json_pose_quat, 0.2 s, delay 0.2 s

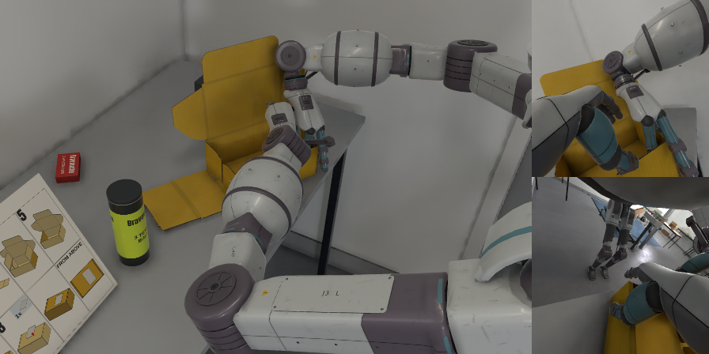R 653 -418 861, 2 -3 -100, -71 70 -4, 28, tips 35 55 150, 34 157 140, 7 50 141. L 689 -347 941, 16 -54 -82, -64 58 -50, 78, tips 27 -3 153, 30 -101 154, 6 -101 154. Base. Camera 205 751 1810, 33 -69 -65, -88 -47 4
{"right": {"position": [0.653, -0.418, 0.861], "rotation": [0.005, -0.387, 0.922, -0.018], "gripper": 0.028, "thumb": [0.035, 0.055, 0.150], "index": [0.034, 0.157, 0.140], "middle": [0.007, 0.050, 0.141]}, "left": {"position": [0.689, -0.347, 0.941], "rotation": [0.027, 0.354, -0.887, 0.296], "gripper": 0.078, "thumb": [0.027, -0.003, 0.153], "index": [0.030, -0.101, 0.154], "middle": [0.006, -0.101, 0.154]}, "base": [0.000, 0.000, 0.000]}

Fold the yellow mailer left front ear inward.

{"right": {"position": [0.656, -0.420, 0.858], "rotation": [0.005, -0.391, 0.920, -0.019], "gripper": 0.009, "thumb": [0.023, 0.067, 0.145], "middle": [0.007, 0.052, 0.141]}, "left": {"position": [0.690, -0.350, 0.937], "rotation": [0.031, 0.354, -0.888, 0.292], "gripper": 0.062, "thumb": [0.022, -0.020, 0.153], "index": [0.030, -0.104, 0.154], "middle": [0.006, -0.105, 0.154]}, "base": [0.000, -0.001, -0.001]}
